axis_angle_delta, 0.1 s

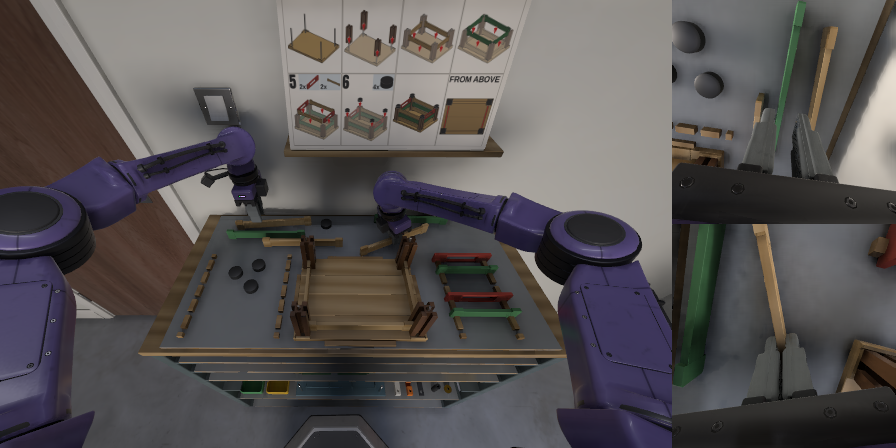R 602 -186 34, 10 -24 -97, -92 -40 0, 7. L 629 215 111, 0 0 -100, 100 -2 0, 20. Base. Camera 130 -1 593, 69 -1 -72, -1 -100 0

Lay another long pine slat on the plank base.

right position: -0.1 0.1 0.3; rotation: -0.76 -0.21 -0.61 0.1; gripper: 0.0
left position: 0.0 0.0 0.0; rotation: 0.50 -0.37 0.78 0.1
base: 0.0 0.0 0.0
